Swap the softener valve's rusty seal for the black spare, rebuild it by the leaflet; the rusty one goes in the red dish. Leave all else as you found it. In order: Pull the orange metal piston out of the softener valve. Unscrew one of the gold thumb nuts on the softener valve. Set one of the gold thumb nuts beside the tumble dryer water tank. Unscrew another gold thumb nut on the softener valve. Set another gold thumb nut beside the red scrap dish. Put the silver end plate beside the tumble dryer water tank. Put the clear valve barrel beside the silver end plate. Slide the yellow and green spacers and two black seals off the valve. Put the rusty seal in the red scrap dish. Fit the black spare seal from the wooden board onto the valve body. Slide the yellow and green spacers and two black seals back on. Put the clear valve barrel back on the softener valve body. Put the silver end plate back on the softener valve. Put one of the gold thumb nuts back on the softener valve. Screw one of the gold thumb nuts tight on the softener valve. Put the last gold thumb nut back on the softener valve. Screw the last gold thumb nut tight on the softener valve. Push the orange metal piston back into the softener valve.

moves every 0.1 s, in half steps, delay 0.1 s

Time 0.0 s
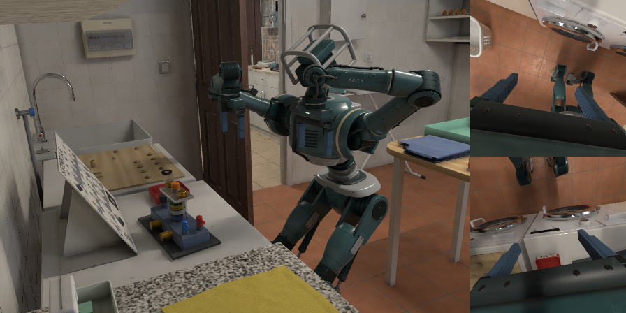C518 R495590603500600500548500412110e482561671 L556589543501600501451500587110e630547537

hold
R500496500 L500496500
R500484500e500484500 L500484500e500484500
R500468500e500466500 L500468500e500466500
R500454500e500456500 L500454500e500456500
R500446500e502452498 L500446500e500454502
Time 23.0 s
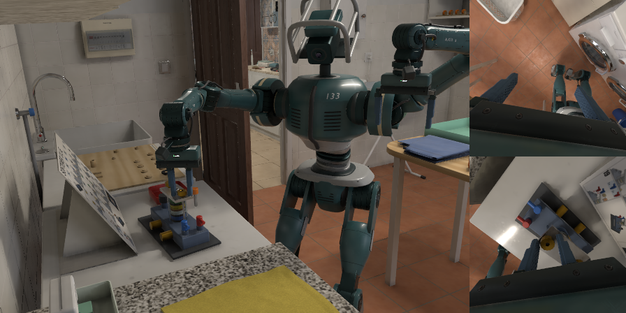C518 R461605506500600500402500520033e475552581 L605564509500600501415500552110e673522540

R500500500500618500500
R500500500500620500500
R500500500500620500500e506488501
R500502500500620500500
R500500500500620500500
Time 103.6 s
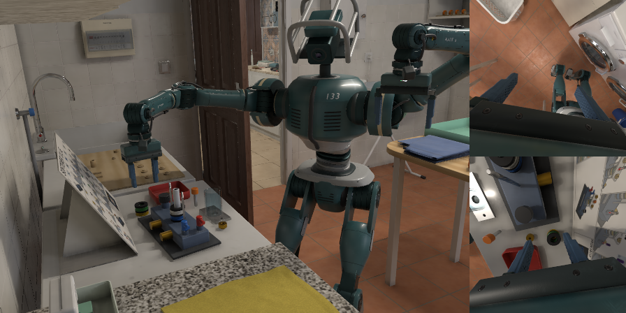C518 R427613545500600499415500448057e452557616 L605564509500600501415500552110e673522540

R477560524
R490534508
hold
R500500500
hold
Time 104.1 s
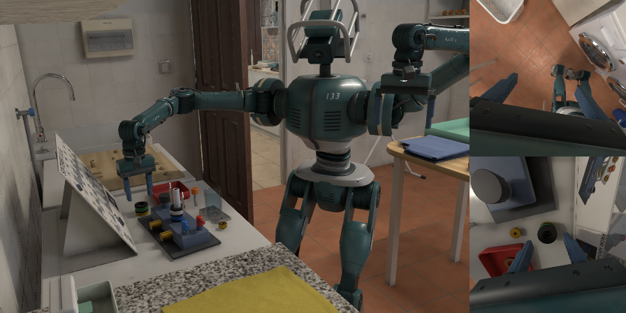C518 R421625552500600500415500448057e450561620 L605564509500600501415500552110e673522540

hold
hold
R501518496
R501538494
R503548497
R502548498
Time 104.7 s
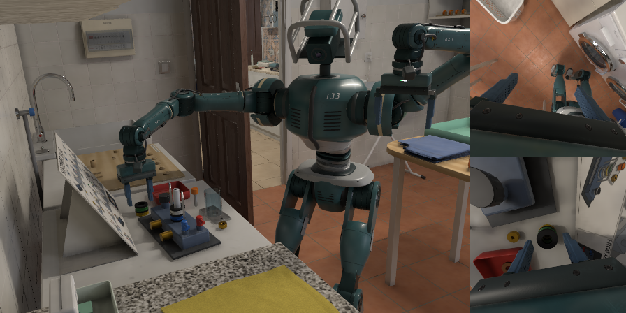C518 R421631551500600500414500448057e450563619 L605564509500600501415500552110e673522540

R502538498
R500526498500498500473
R500514500
R500504500500500500500
hold
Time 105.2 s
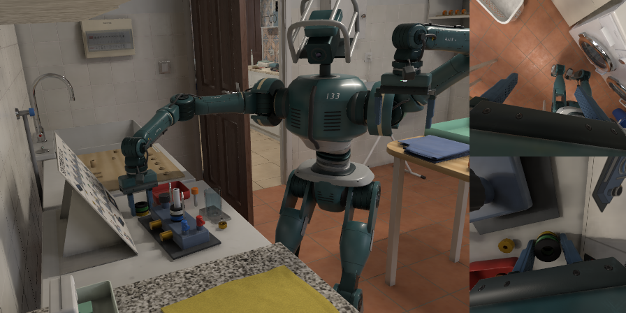C518 R421638551500600500415500447042e450567618 L605564509500600501415500552110e673522540

hold
hold
R500496500
R502476500
R502450498
R506422491
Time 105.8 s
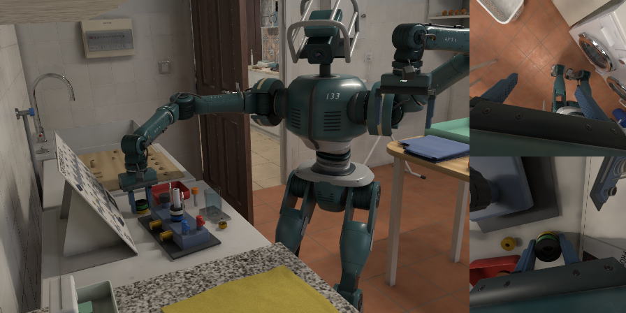C518 R421635551500600500415500448041e450566618 L605564509500600501415500552110e673522540

R512404484
R525396477
R538400467
R551412454
R562426440e525460450
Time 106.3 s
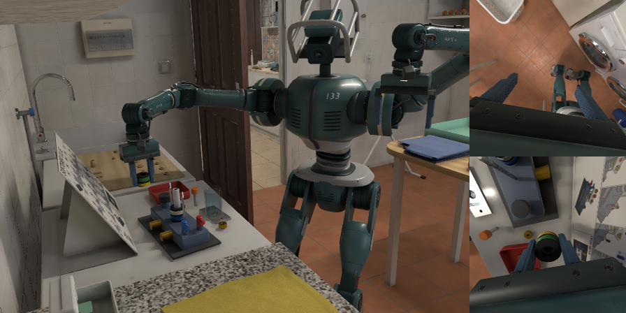C518 R428609544500600499415499448041e452556617 L605564509500600501415500552110e673522540

R570446429e530468439
R574462424e535476434
R577480420
R574492422
R563508434
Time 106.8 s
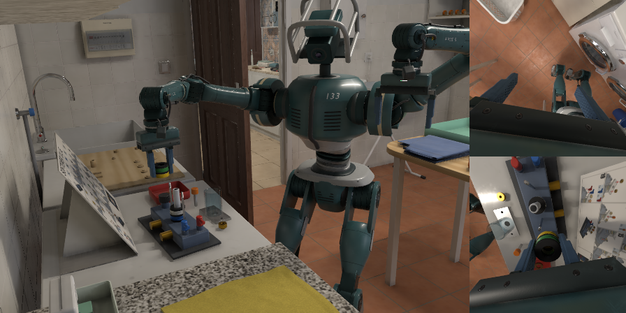C518 R448598525500600500415500448041e460549600 L605564509500600501415500552110e673522540

R547516451
R524512474
R508504491
hold
hold
R498514500
